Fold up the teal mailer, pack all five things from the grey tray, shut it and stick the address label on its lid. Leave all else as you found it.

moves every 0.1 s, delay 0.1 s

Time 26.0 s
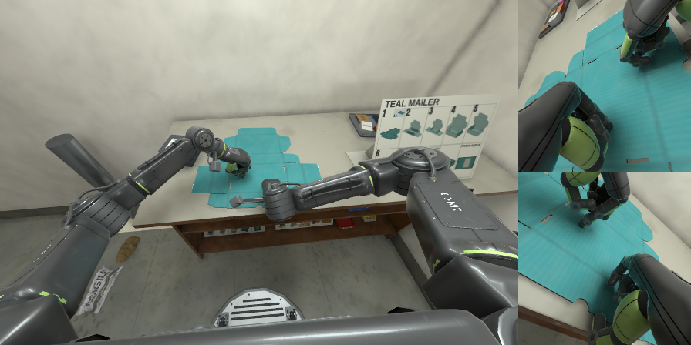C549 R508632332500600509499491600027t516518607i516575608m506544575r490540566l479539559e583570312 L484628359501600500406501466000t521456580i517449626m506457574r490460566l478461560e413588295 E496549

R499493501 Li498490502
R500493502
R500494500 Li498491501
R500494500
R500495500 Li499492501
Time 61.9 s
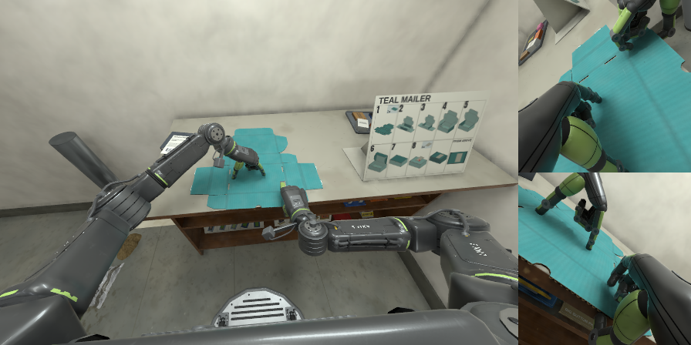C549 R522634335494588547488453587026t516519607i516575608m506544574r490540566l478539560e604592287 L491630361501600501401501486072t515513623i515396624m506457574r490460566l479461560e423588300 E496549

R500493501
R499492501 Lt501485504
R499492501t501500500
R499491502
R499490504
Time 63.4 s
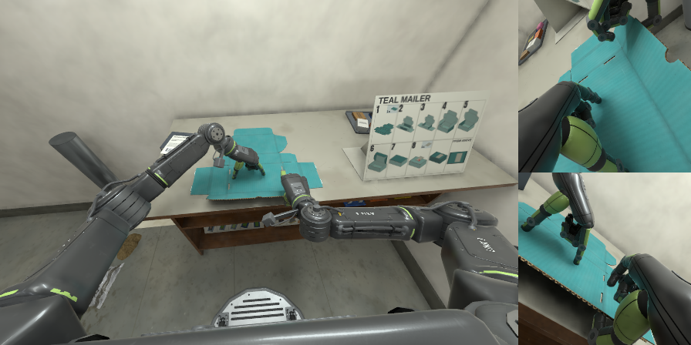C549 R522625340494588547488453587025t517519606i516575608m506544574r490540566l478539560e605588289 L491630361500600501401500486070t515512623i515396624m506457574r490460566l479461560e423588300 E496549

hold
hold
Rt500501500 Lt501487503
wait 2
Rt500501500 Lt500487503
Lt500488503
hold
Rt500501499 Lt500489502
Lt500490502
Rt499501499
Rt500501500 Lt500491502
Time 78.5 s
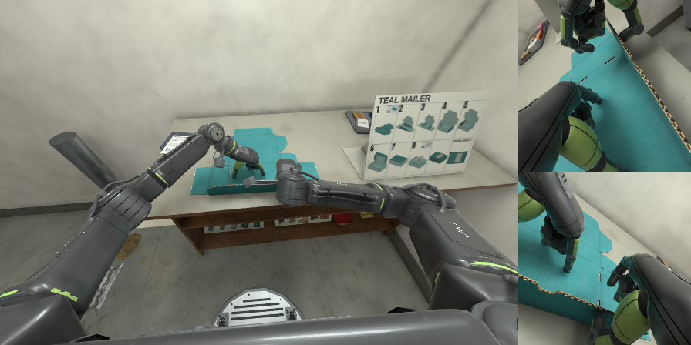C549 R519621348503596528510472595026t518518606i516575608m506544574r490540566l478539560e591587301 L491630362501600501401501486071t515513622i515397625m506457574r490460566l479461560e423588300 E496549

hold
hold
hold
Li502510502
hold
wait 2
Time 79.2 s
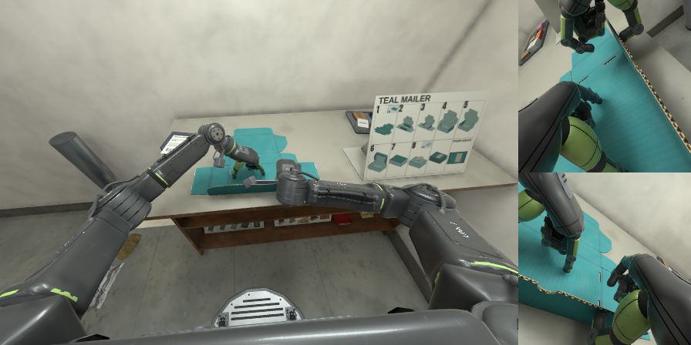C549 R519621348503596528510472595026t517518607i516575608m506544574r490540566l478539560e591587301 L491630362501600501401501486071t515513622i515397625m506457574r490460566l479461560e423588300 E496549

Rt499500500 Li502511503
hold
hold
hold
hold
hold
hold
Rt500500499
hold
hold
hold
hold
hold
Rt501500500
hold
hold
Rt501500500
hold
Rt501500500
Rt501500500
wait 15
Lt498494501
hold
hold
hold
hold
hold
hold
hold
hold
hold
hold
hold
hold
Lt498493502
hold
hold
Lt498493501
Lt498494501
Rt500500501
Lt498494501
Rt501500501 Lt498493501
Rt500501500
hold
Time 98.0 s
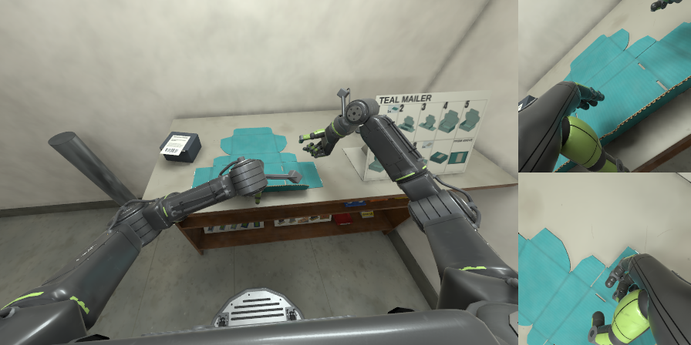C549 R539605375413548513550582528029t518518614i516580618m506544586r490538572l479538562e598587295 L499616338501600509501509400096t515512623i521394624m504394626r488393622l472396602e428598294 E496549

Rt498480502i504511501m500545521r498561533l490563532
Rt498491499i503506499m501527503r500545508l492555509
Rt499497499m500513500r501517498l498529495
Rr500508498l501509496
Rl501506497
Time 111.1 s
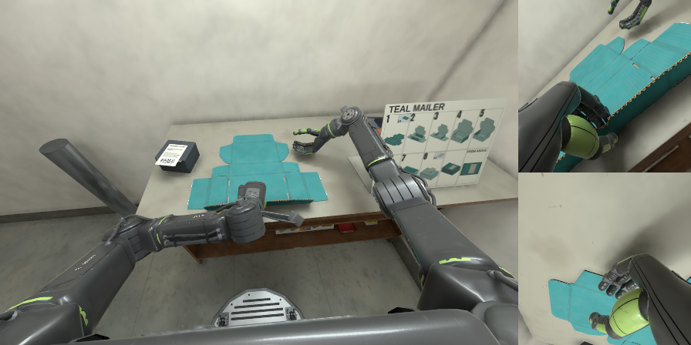C549 R540615399408518535516598494033t515523625i521571625m504571625r488572622l472574609e581586306 L500622323501598520493520402010t515466624i521441625m504442626r488441622l472438609e425604288 E496549

Lt500495500i500505500m500506500r500506500l500505500
Lt500495500i500506500l501505500
Lt500498499i500502499m500501499r500506499l501507500
Lt501491496i499505497m500502498
Lt502483493i499508496m501504497r500503500l500504500
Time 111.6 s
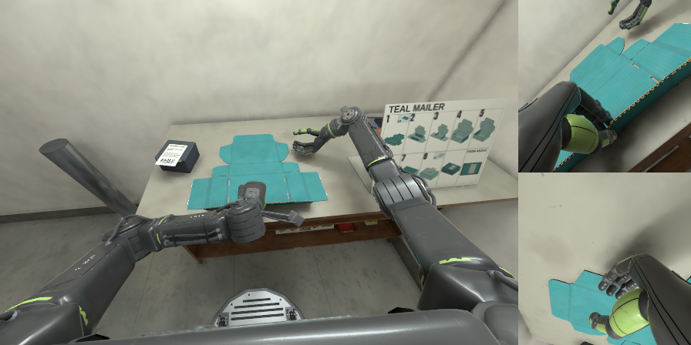C549 R540615399408518535516598494033t515523625i521571625m504571625r488572622l472574609e581586306 L500621323501598520493521402001t515463625i521446626m504448626r488449622l472446609e425604288 E496549

Lt502479492i499510496m501505498r500502499
Lr501503499
Lt502481493m500505498r501504498
hold
hold
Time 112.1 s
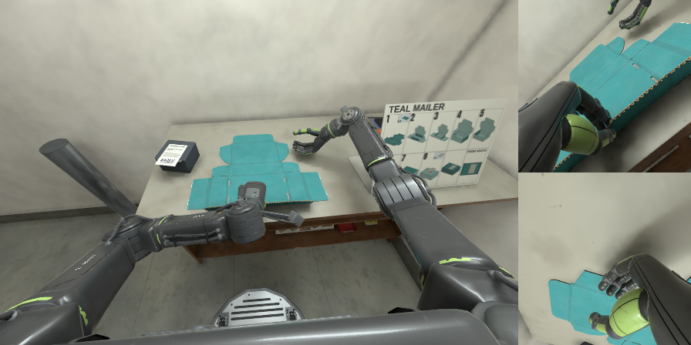C549 R540615399408518535516598494033t515523625i521571625m504571625r488572622l472574609e581586306 L500622323501598520493521402000t515460624i521446625m504448625r488451622l472450609e425604288 E496549

R499500499 L499494500
R499501499 L500490501499500500500
R499502499 L500485502
R499503499 L500482503498499500500
R499503499 L500481503
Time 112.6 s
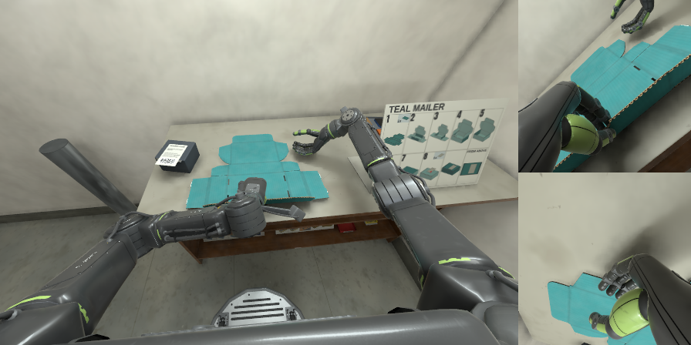C549 R540617399408518535516598494033t515523625i521571625m504571625r488572622l472574609e581586306 L500617324501598519493519402000t515460624i521446625m504448625r488451622l472450609e426603290 E496549

R499502498 L499481503498500500500
R499503498 L499481503498500500500e503488510
R499503499 L499481503498500500500e501483513
R498503499 L499481504498500500500e499479515
R498503499 L498481504498499500500e498476515
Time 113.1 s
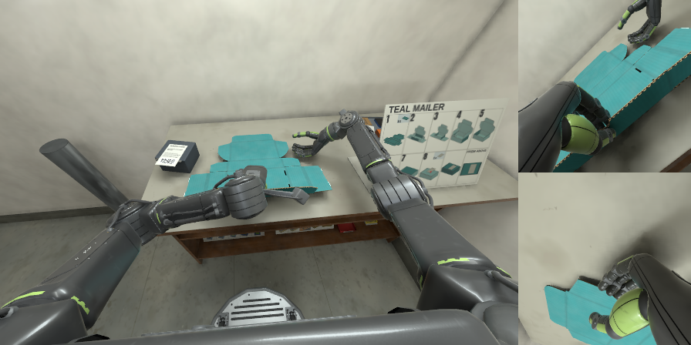C549 R540619399408518535516598494033t515523625i521571625m504571625r488572622l472574609e580586306 L500608326501599515493515401000t515460624i521446625m504448625r488451622l472450609e428597295 E496549

R498503499 L498481505498499500500e497475514
R498503498 L499481505498500500500e496475513
R498505498 L499481505498500500500t501482493e496474512
R497506498 L498481504e496474510
R497506499 L498485504499500500500e497479508
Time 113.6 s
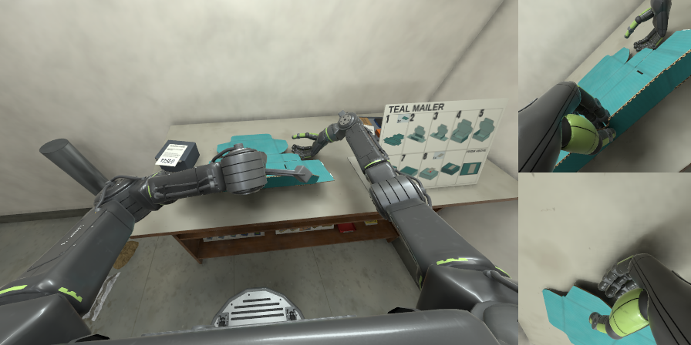C549 R539621399408518535517598494031t515523625i521571625m504567625r488572622l472574609e579587306 L500598329501599512493512401000t515460624i521446625m504448625r488451622l472450609e427584303 E496549

R497506499m500505501 L499490503
Rm500507501 L499495502499500500500e499493502
hold
Rm500509501
hold
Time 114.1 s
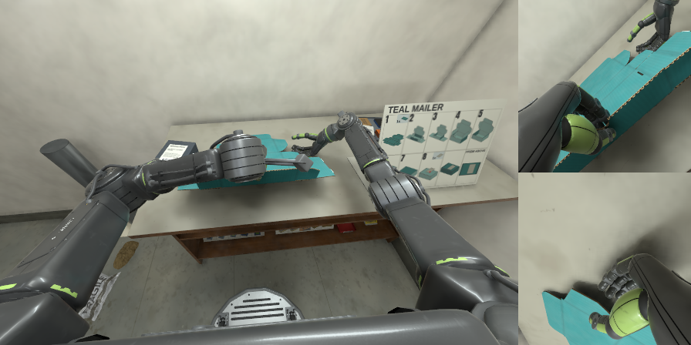C549 R539621399408519535518598493031t515523625i521571625m504567625r488572622l472574609e579586307 L500595331500599510493510401000t515460624i521446625m504448625r488451622l472450609e426577305 E496549

Rm500510500 L499499499
Rm500510500
R496506498500500501500m500510500
R495506497499499498500m500510501 L500499500t500483493m500504498r501505498e499494502
R494505496499498496500m500510501 L500498500
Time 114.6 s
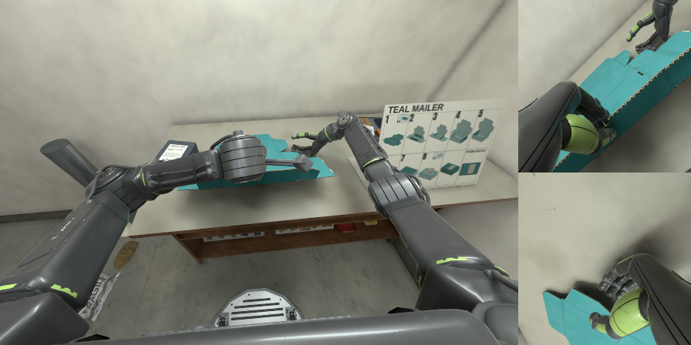C549 R539621400409520535519598493032t515523625i521571625m504569625r488572622l472574609e579586307 L500595331501599510493510401000t515460624i521446625m504448625r488451622l472450609e426577305 E496549

R493504495498498494500m500510501 L499497500e497490503
R493503495497498493500 L499496500e496488503
R494502495497497493500 L499496500e497489502
R493502495497498495500m499505500 L499496500499500500500e497489501
R490502496498499497500 L499496500
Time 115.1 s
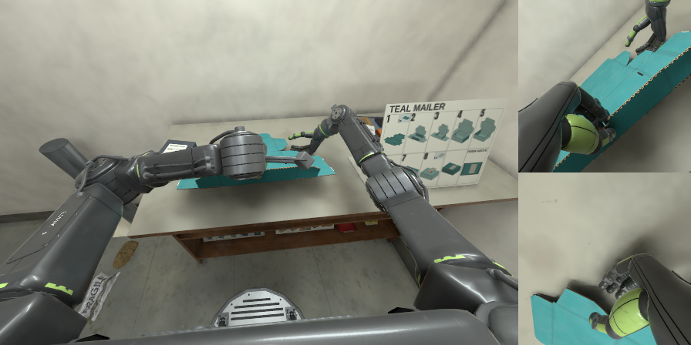C549 R536621398411534530533594490036t515523625i521571625m505576626r488572622l472574609e577583308 L500593331501599510493510401000t515460624i521446625m504448625r488452622l472450609e425572306 E496549

R487502496m499501500 L499496500e497490502
R483502496m499500500 L498496500e496488502
R482501496m499499500 L498496500e496489501
R482500497500499501500m499499500 L499496500e497490501
R484499497501499502500m499498500 L499496501e498490501
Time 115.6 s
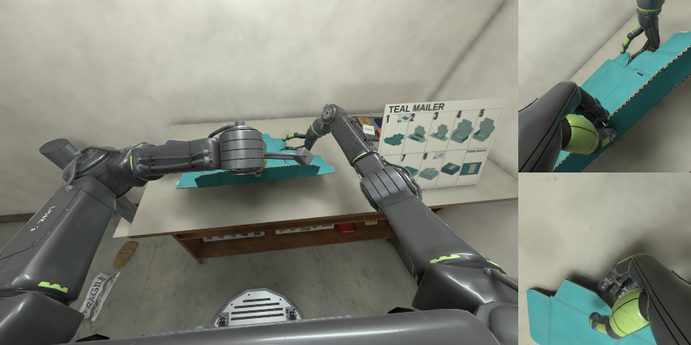C549 R529622397411536529535593489035t515523625i521571625m504575625r488572622l472574609e574583309 L500592331500600509493509401000t515460624i521446625m504448625r488452622l472450609e423566307 E496549

R485499497501498503500 Le498490501
R486498497m500498501 L500496500e498489501
R489498498501499502500m501498501 L500497499499500500500
R493498498m501498500 Le499494500
hold
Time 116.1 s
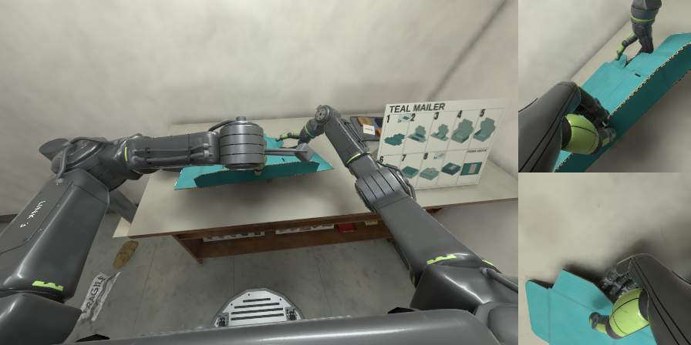C549 R523622396409533527532594491033t515523625i521571625m504572626r488572622l472574609e572585309 L500591332500600508493508401000t515460624i521446626m504449625r488453622l472450609e423561307 E496549

hold
R499500498
Lt499483493i500511495
R499498499500499500500 L499501498
R498498501 L499504497501501500500
R498497503500499500500 L499508496
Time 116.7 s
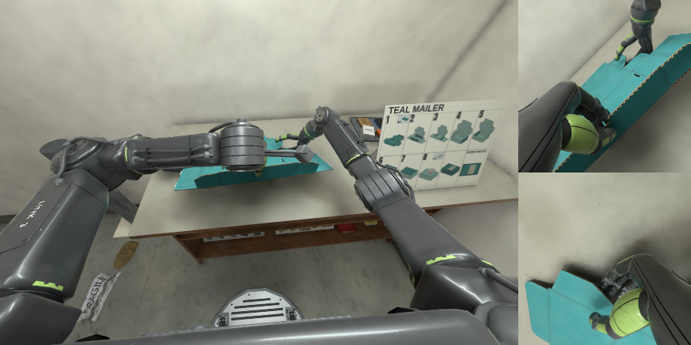C549 R522622396409533526531595491033t515523625i521571625m504571626r488572622l472574609e571585309 L500592331500600508493508401000t515460624i521445625m504449625r488453621l472450609e422561307 E496549

R498498504500498500500 L500511494501502500500
R499498504500498500500 L500513493501503500500
R498498503500498500500 L499514494501503499500
R499498502 L499514495502503499500
R498497502501498500500 L500514495502504500500e495506498
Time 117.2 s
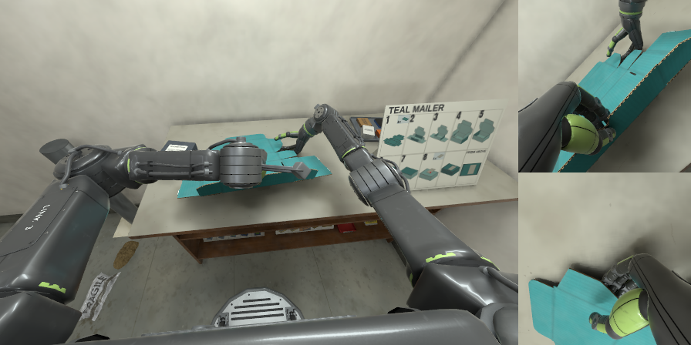C549 R522622398408532523531595492033t515523625i521571625m504571626r488572622l472574609e566580312 L500598329501599510489510401000t516460624i522445625m504449625r488454621l472450609e421565306 E496549

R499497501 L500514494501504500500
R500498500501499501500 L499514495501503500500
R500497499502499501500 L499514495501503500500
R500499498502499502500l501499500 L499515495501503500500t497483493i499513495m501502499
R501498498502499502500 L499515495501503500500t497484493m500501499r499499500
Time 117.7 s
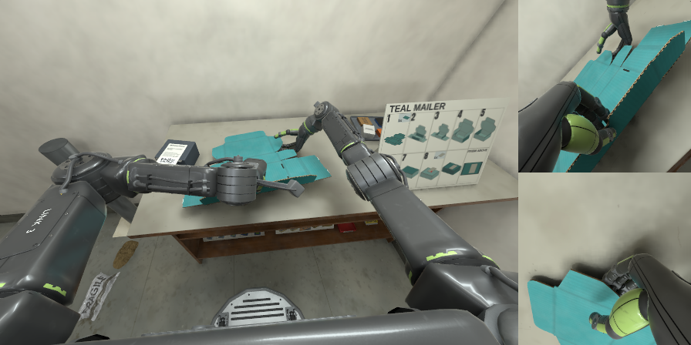C549 R521620400407531521530595495033t515523625i521571625m504571626r488572622l472574609e565577313 L500605327502599513483513402000t516460624i522444626m504450625r488456620l472450609e418568304 E496549

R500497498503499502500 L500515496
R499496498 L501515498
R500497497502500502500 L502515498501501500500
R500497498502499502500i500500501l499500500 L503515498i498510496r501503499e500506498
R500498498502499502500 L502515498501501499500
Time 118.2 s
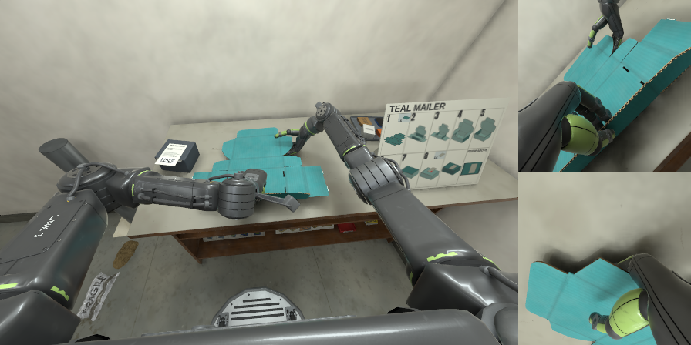C549 R522619399406526521527596499033t515523625i521571625m504571626r488572622l473573609e567580312 L500614326502599514480515403000t514460624i522446625m504448625r487453621l472450609e417574303 E496549

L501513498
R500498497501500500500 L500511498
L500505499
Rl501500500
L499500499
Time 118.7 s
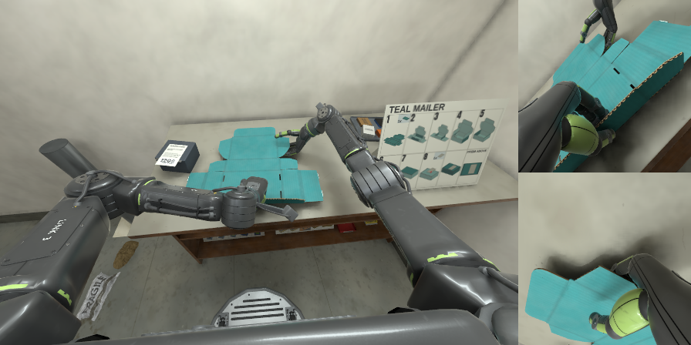C549 R522619399405524520525597502033t515523625i521571626m504571626r488572622l472573609e568581311 L501621326503599515480516403000t514460624i521446625m503448625r487453621l472450609e418577302 E496549

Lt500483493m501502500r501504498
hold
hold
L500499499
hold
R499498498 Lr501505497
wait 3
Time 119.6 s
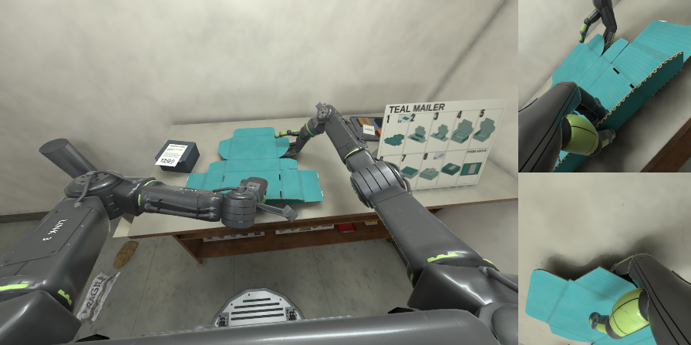C549 R522619399405524520525597502033t515523625i521571626m504571626r488572622l473574609e568582311 L501621326503599515479516403000t514461624i521446625m504448626r487453621l472450609e417578301 E496549

R500498498 Lt500491497i500505498m500501499r501502499
Lt500499500i500501500m500500501r501500500
Lt500502500i500498500m500498500r500498500l500498500
Lt500504500i500496500m500496500r499495500l500495500
Lt500510500i500489500m500487500r499483501l500486500
Lt500518500i500482500m500486500r499481501l500478500
Lt500513500i500486500m500487499r501487500
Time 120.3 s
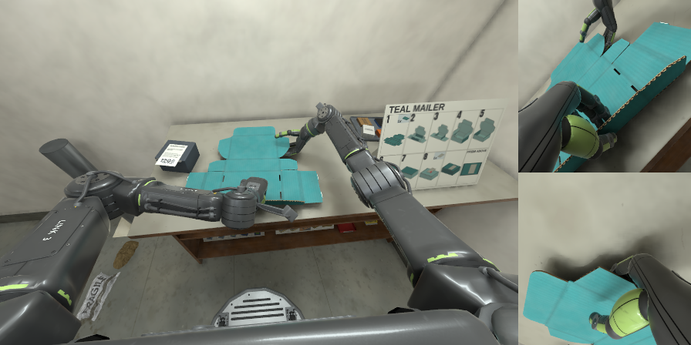C549 R522619399405524520525597502033t515523625i521571626m504571626r488572622l473574609e568582311 L501621326503599515480516403015t514469624i521438625m504439626r486442622l472441610e417578301 E496549

Rl499500500 Li500493500m500491499r501490500l500489500
Lt501501500r501493500
Ll500498500
Rl500499500
hold
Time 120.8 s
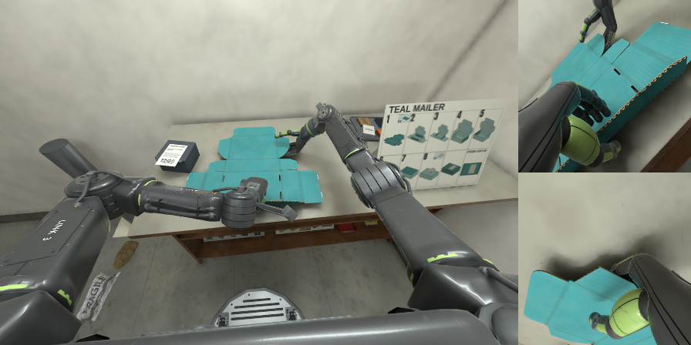C549 R522619399405524520525597502033t515523625i521571626m504571626r488572622l472574609e568582311 L501621326503599515480516403036t515479624i521427625m504428625r487427622l472425610e417578301 E496549

hold
hold
L498489499499503501500t500512500i500489500m500488500r500489500l500489500
L497479500497507501500t500524500i500477500m500476500r500482501l501481498
L497476501498510502500t500531499i500472500m500475502r500474501l499476494
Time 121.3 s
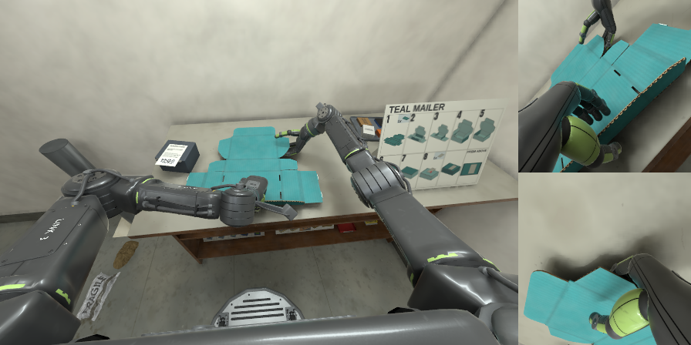C549 R522619399405524520525597502033t515523625i521571626m504571626r488572622l472574609e568582311 L501619326503599514476514404049t515485625i521421626m504421625r487421622l472418610e417576302 E496549

Rl501499499 L498480502499512503500m500478500r500479499l501486495e490479502
L498486503502512504500i500490498r500487498l500490495
L498492503504512505500r500493499
L498496502505513505500
L497497503505513505500
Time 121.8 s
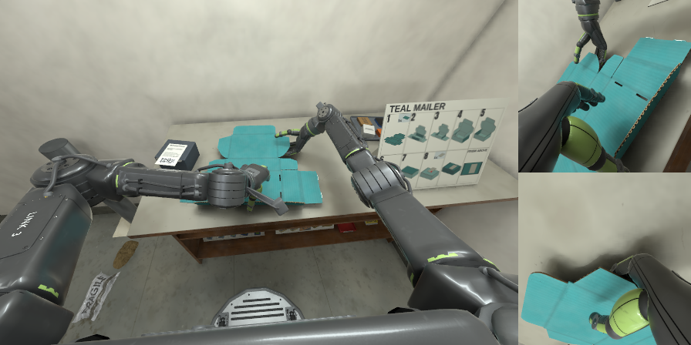C549 R522619399405524520525597502033t515523625i521571626m504571626r488572622l473573608e568582311 L500611327499599516455513412096t515512623i521397625m504394626r487394622l472396603e412567302 E496549

Rl500500501 L497497503505513505500
L497497503505513505500
L497497503506513505500
L498497503506513505500
L498497503505513505500e492489497
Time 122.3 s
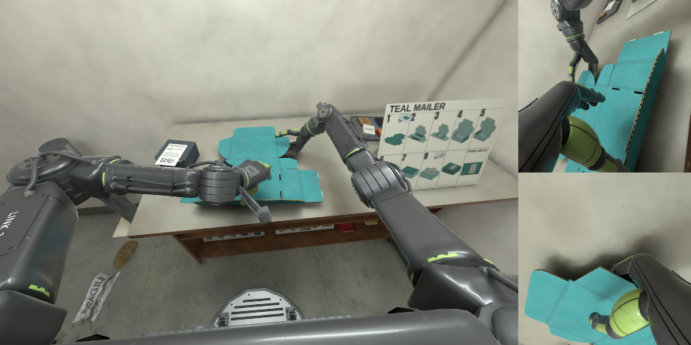C549 R522619399405524520525597502033t515523625i521571626m504571626r488572622l473574609e569581311 L498609330495596527433516428096t515512623i521397625m504394626r487393622l472396602e408563301 E496549

Rl499500500 L497497503505513505500
L497498503505513505500
L497502503505513505500
Rl500499500 L499504503504514505500
L500506503504514505500
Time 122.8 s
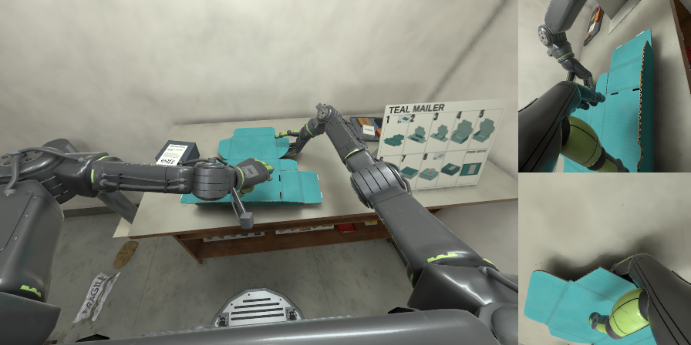C549 R522620399405524520525597502033t515523625i521571626m504571626r488572622l472574609e568582311 L497610333493593537416515448096t515512623i521397625m504394626r487393622l472396602e404560299 E496549

L500508503504513505500
L501508503504513505500
L501508503503514505500
Rl501499499 L500508503503514505500
L500507503504513505500
